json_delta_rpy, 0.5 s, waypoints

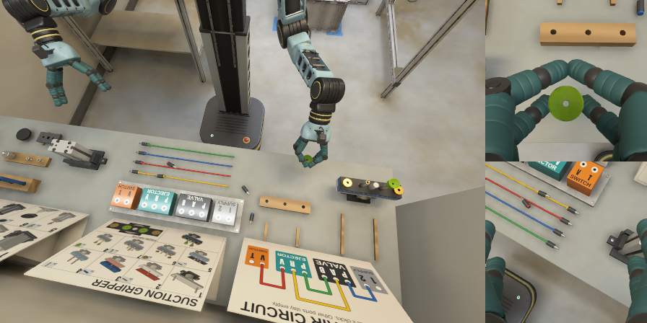R 447 -302 286, 58 34 -74, 50 -87 0, 112, tips 19 -66 131, 19 66 131, -19 66 131, -19 -66 131. L 510 392 144, 66 -1 -75, 0 -100 1, 0, tips 19 8 128, 19 -5 127, -19 -18 130, -19 18 131. Base. Camera 770 249 803, -33 -9 -94, -16 99 -4

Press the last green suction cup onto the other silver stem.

{"right": {"position": {"x": -0.6, "y": 0.1, "z": 0.2}, "rotation": {"roll": -0.1, "pitch": 0.0, "yaw": 0.0}, "thumb": {"thumb_x": 0.0, "thumb_y": 0.2, "thumb_z": 0.1}, "index": {"index_x": 0.0, "index_y": -0.2, "index_z": 0.1}, "middle": {"middle_x": 0.0, "middle_y": -0.2, "middle_z": 0.1}, "ring": {"ring_x": 0.0, "ring_y": 0.3, "ring_z": 0.1}}, "left": {"position": {"x": -20.8, "y": 137.4, "z": 44.9}, "rotation": {"roll": 0.4, "pitch": 0.0, "yaw": 20.1}, "thumb": {"thumb_x": 0.0, "thumb_y": -0.8, "thumb_z": -0.7}, "index": {"index_x": 0.0, "index_y": 2.2, "index_z": -1.1}, "middle": {"middle_x": 0.0, "middle_y": 14.0, "middle_z": -5.0}, "ring": {"ring_x": 0.0, "ring_y": -14.0, "ring_z": -5.0}}, "base": {"forward": 0.0, "left": -0.2, "turn_left": 0.0}}
